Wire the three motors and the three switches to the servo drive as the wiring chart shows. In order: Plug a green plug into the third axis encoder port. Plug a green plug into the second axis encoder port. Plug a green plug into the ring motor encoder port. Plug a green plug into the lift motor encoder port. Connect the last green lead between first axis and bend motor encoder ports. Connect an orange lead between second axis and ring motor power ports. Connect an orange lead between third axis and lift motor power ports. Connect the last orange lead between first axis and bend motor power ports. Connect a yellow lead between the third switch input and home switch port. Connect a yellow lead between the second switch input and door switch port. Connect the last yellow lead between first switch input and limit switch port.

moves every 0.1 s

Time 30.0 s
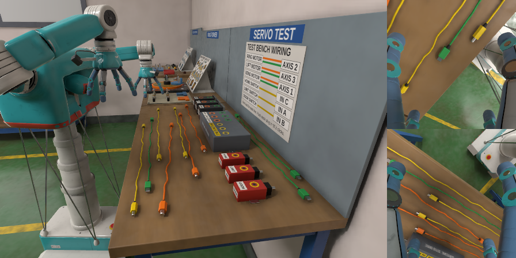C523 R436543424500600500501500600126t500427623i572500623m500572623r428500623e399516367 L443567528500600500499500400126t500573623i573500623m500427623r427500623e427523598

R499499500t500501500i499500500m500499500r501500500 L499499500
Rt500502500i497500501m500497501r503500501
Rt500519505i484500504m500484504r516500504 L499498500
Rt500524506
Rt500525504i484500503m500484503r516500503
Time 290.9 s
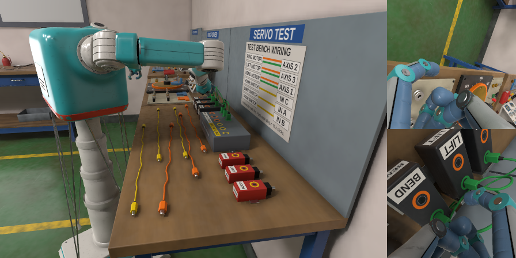C523 R519576547526571565585451520000t500526579i528500623m500528623r515500592e515516442 L401561614463573557413452505000t500474579i528500623m500472623r515500592e357496610

R495501522497512501500
R495500522498510501500
R497501522498508501500t500497506
R502502520
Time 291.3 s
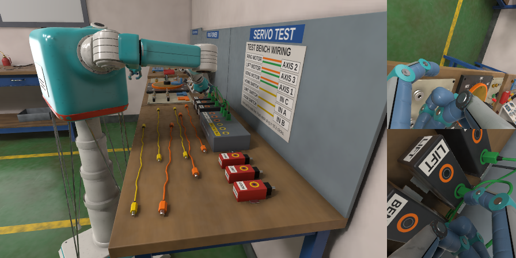C523 R517577557533574558588453510000t500526578i528500623m500528623r515500592e510519455 L401561614463573557413452506000t500474578i528500623m500472623r515500592e357496610

R507503517e491501518
R512503513t500498507
R514503510
R511504507500501500500
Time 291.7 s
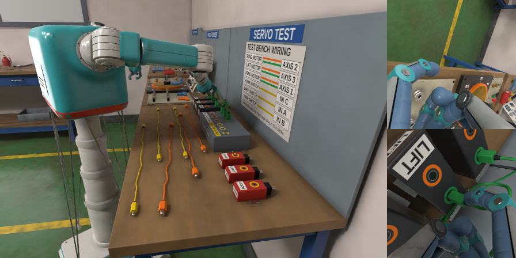C523 R523580563533574558588453510000t500526579i528500623m500528623r515500592e507520462 L401561614463573557413452506000t500474579i528500623m500472623r515500592e358495610

R508501505
R504499502
hold
hold
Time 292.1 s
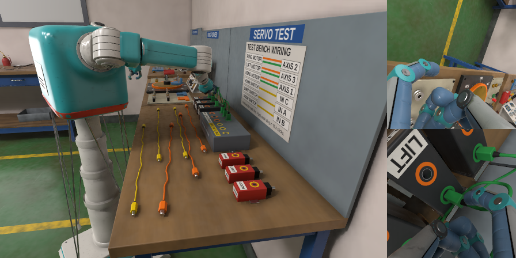C523 R524580564534574558588453509000t500526578i528500623m500528623r515500592e506521463 L401561614463573557413452506000t500474579i528500623m500472623r515500592e358495610

Rt500497506
hold
hold
R500498500t500498507
R501499501
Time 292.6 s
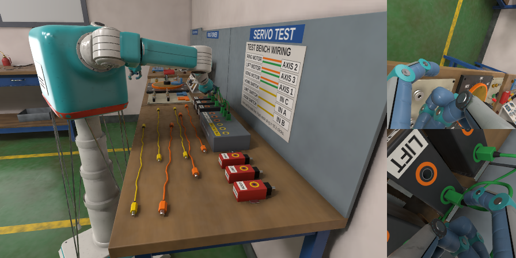C523 R525580564534574558588453509000t500526578i528500623m500528623r515500592e506521463 L401561614463573557413452506000t500474579i528500623m500472623r515500592e358495610

R502499503
R502499503
R503499503
R503500504
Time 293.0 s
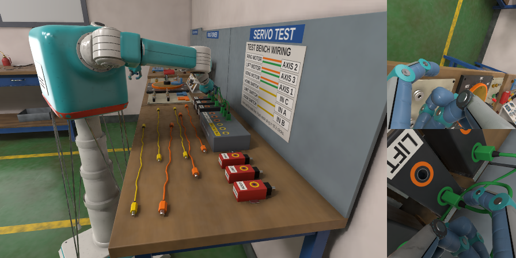C523 R526581566534574558588453509000t500526578i528500623m500528623r515500592e505522465 L401561614463573557413452506000t500474579i528500623m500472623r515500592e358495610

R503500504
R502500504t500497506
R503500504
R502500504
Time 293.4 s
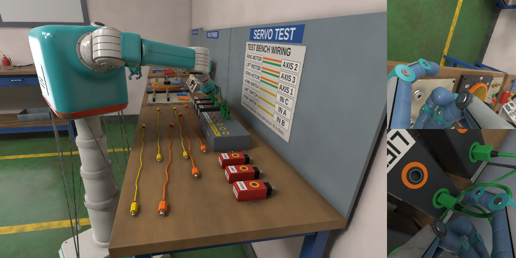C523 R527581568534574558588453509000t500526578i528500623m500528623r515500592e503522467 L401561614463573557413452506000t500474578i528500623m500472623r515500593e358495610

R501500503t500498507
R501500501
R500499500
hold
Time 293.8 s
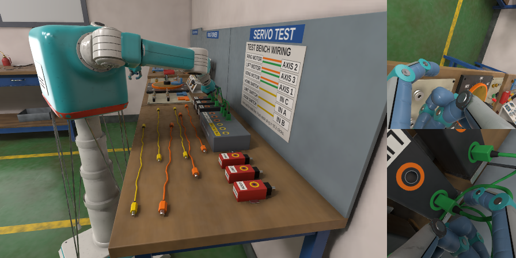C523 R528582569534574558588453509000t500526579i528500623m500528623r515500592e503523468 L401561614463573557413452506000t500474579i528500623m500472623r515500592e358495610

hold
Ri494500501m500494501
hold
Ri494500501m500494501
Ri493500501m500493500
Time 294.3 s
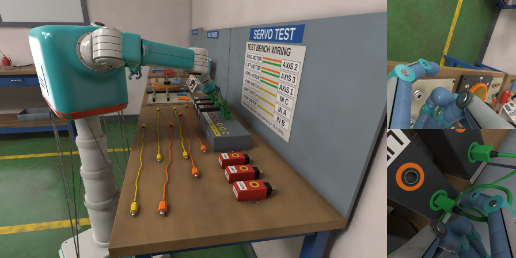C523 R528582569534574558588453509000t500526578i524500624m500524624r515500592e503523468 L401561614463573557413452506000t500474579i528500623m500472623r515500592e358495610

Ri493500500m500492499
Ri491500499m500491499
Ri490500498m500491498
Ri490500497m500490497
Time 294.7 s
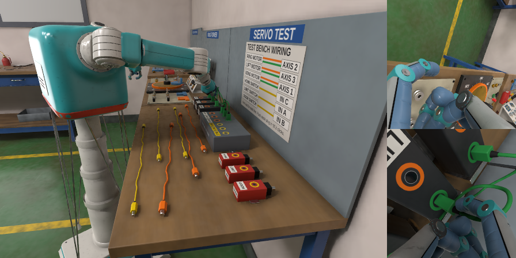C523 R528582569534574558588453509000t500526579i515500624m500514624r515500592e503523468 L401561614463573557413452506000t500474579i528500623m500472623r515500592e358495610

Ri490500496m500490496
Ri489500495m500490496
Ri488500494m500490496
Ri489500495r504500491
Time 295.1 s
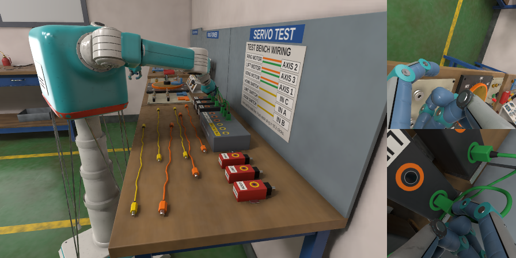C523 R528582569534574558588453509000t500525579i510500623m500512623r514500593e503523468 L401561614463573557413452506000t500474579i528500623m500472623r515500592e358495610

Ri490500495r504500491
R500500499
Ri491500496r504500491
R499501499
hold
R500502499
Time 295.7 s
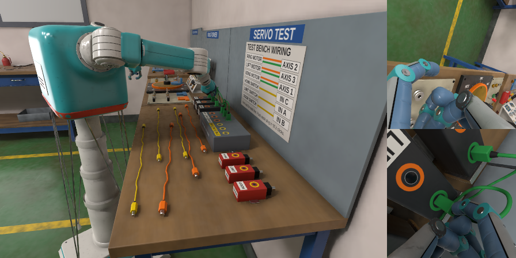C523 R528582569534574558588453509000t500525579i510500623m500512623r515500593e502523468 L401561614463573557413452505000t500474579i528500623m500472623r515500592e358495610

R500503499
hold
R500504499
R500505499
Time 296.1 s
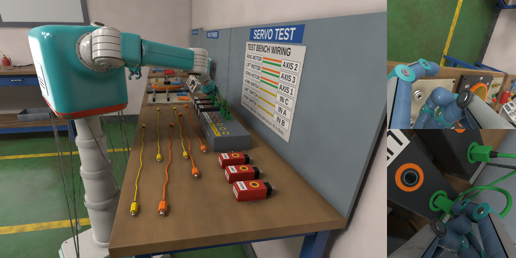C523 R528582569534574558587452509000t500525579i510500623m500512623r515500593e502523468 L401561614463573557413452505000t500474579i528500623m500472623r515500592e358495610

hold
R499506498r504500492
R499507498
hold
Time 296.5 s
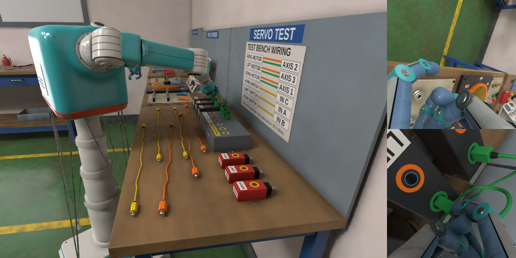C523 R528582569534573559587452509000t500525579i510500623m500512623r515500593e502524468 L400561614463573557413452505000t500474578i528500623m500472623r515500593e358495610

R500507498
R500508499
hold
R500509498
R500510498
R500511498
hold
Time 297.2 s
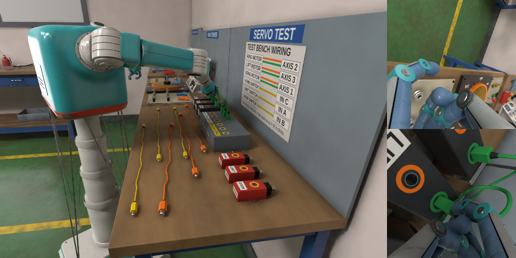C523 R528583569534573559587452508000t500525579i510500623m500512623r515500594e502524468 L400560614463573557412452505000t500474579i528500623m500472623r515500592e358495610

R501500500499500500500
R500500499
hold
R500500499
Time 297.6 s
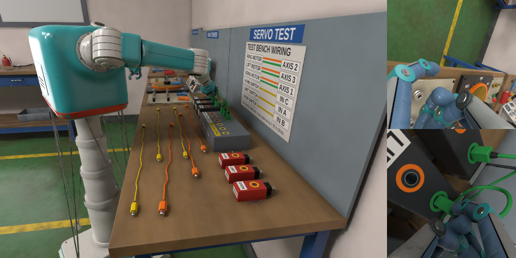C523 R528582569534573559587452509000t500525579i509500623m500512623r515500593e503524468 L401561614463573557413452506000t500474579i528500623m500472623r515500592e358495610

hold
L500499500
R500500499499500501500i506500500m500506500
hold
R500500499i506500500m500506500
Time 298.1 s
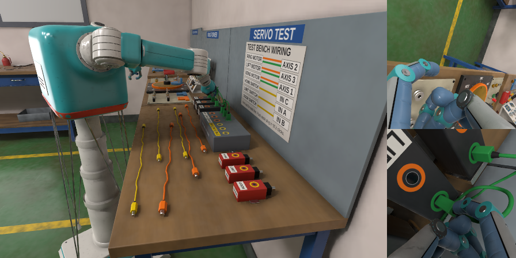C523 R528583569534574558588453509000t500525579i513500622m500515623r515500593e502524468 L401561614463573557413452505000t500474579i528500623m500472623r515500592e358495610

Ri506500499m500506499
Ri506500500m500507500
Ri507500500m500509501
Ri509500501m500508501
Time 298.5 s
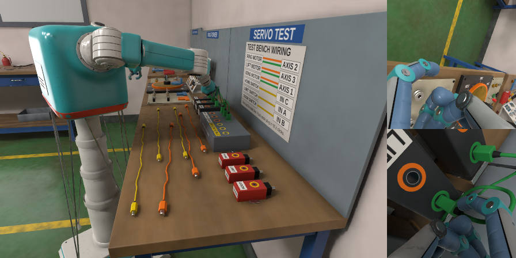C523 R528583569534574558588453509000t500526579i519500622m500523623r515500593e502524468 L401561614463573557413452506000t500474578i528500623m500472623r515500593e358495610

Ri509500501
hold
hold
R499498498r503500492
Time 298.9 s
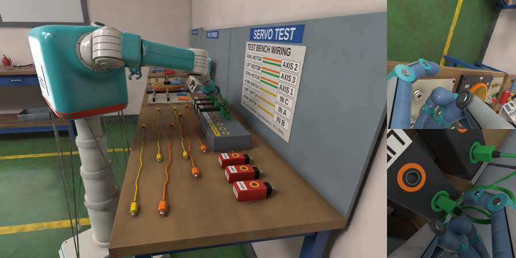C523 R528583569534574558588453509000t500526580i528500623m500528623r515500593e502524468 L401561614463573557413452506000t500474579i528500623m500472623r515500592e358495610

R496496494
R493493489501500499500 L498499500e501495499
R489488484
R485485480499499499500 L498500500501500499500e501495499
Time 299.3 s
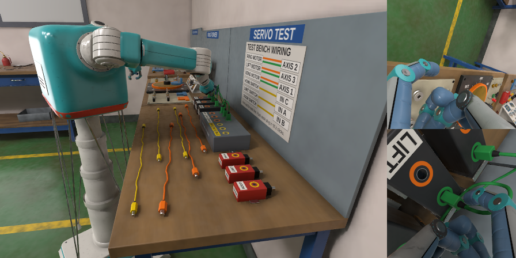C523 R526581566534573559587452509000t500526579i528500623m500528623r515500593e506522463 L401561614463573557413452505000t500474579i528500623m500472623r515500592e358494609

R482482478495497498500 L497502502501499499500
R480479478492494497500 L498503503501499499500
R479480480489492497500 L498504503
R480481482486491496500e503473498 L498504502501499499500
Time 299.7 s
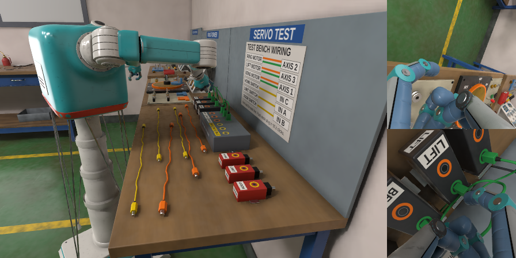C523 R518573556533577555585450518000t500526579i528500623m500528623r515500593e510515457 L400562616464573558412453504000t500474579i528500623m500472623r515500592e358494609

R484485483485490496500r503500492 L498503503e500502500
R486489484486490497500r503500492 L499503503
R489490486486490496500 L499502502501500499500
R489493487486490496500 L498503502
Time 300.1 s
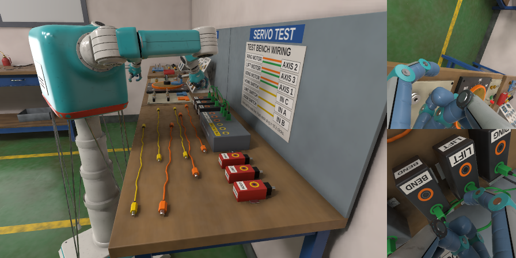C523 R511568548531586540576452544000t500526578i528500623m500528623r515500593e510505458 L400565617464572559411454502000t500474579i528500623m500472623r515500592e358494610

R489492489486490496500t500498506 L498502503501499500500
R490494489486491496500 L498502502501499500500
R491494489486490496500 L499502501
R491494489486490496500t500498506 L499501502
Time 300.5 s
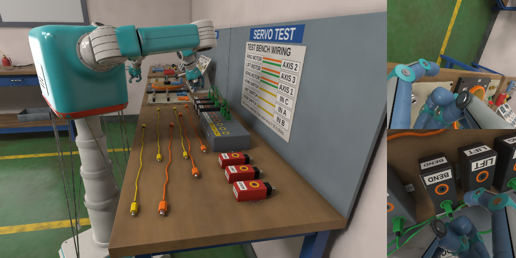C523 R507566543532591526565459564000t500526579i528500623m500528623r515500593e508500461 L399566618463572559411454501000t500474578i528500623m500472623r515500593e358496610

R492495490486490496500 L499501502501499499500
R494495490486490496500 L498501501
R495496490486491496500 L499501501
R495496490486491496500r503500492 L499501501
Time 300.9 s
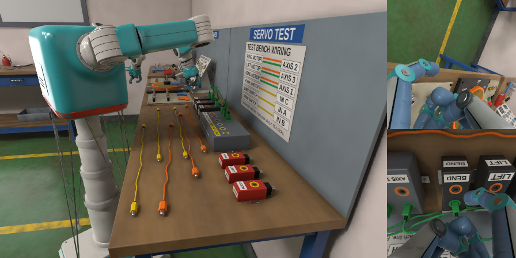C523 R504565538535593512551471581000t500526579i528500623m500528623r515500592e506497464 L399568619463572559411455500000t500474579i528500623m500472623r515500592e358496610

R496497490486491496500 L498502501501500499500
R497497489486491496500 L498502502501499499500
R497498488486491496500 L498501502
R498499488486490495500 L499502502
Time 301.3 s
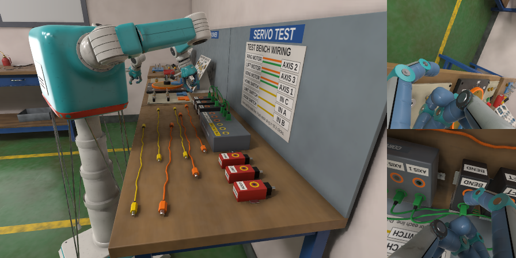C523 R503564533540592497538486592000t500526579i528500623m500528623r515500593e503495468 L398569620463571560411455499000t500474578i528500623m500472623r515500592e357497610

R498501488486490495500 L498502502501500499500
R498502489486491496500 L498502502501499499500
R498504489486491496500e493498510 L498502503
R499506488486491496500 L499503503501500500500
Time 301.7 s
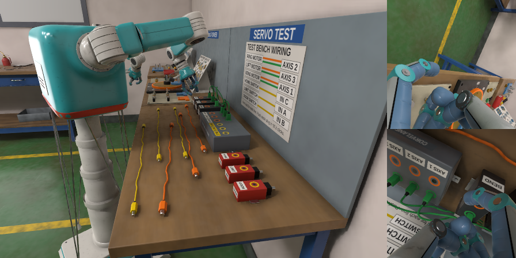C523 R503566528548587484523505597000t500526579i528500623m500528623r515500592e500494472 L398571622463571560410456497000t500474579i528500623m500472623r515500592e357498610

R500507488487490496500 L498503502501500499500
R501508487487490496500 L498503502501499499500
R500508487486490496500r503500491 L498502502
R499509487486490496500r504500491 L499502502501499499500
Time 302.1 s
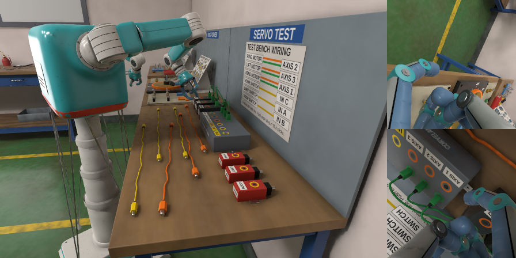C523 R504570522556579475509524597000t500526578i528500623m500528623r515500593e498496475 L397573623463571561410457496000t500474579i528500623m500472623r515500592e357499610

R500509488488491496500 L499502502
R500508489489492497500 L499502502
R500506492491494498500 L499501501
R500504495494496498500 L499500500501500500500
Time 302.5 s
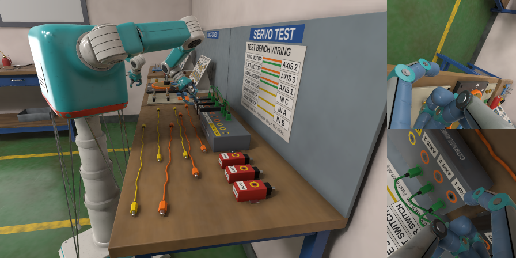C523 R504574518563572470499540592000t500526579i528500623m500528623r515500592e497498478 L397575624463571561410457495000t500474578i528500623m500472623r515500593e357500610

R499501497497498499500 L499499500
hold
hold
hold
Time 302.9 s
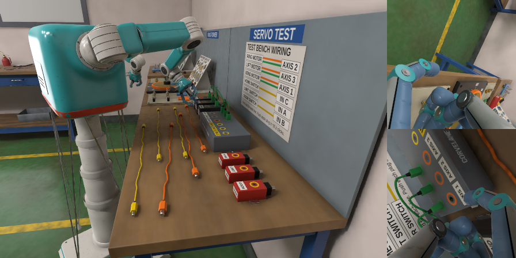C523 R504575517564570469498543590000t500526579i528500623m500528623r515500592e496499478 L397575624463570561410457495000t500474579i528500623m500472623r515500592e357500610

B500500497
B500500488
Rr503500492 B499500475
R500498498 L500498499 B498499462
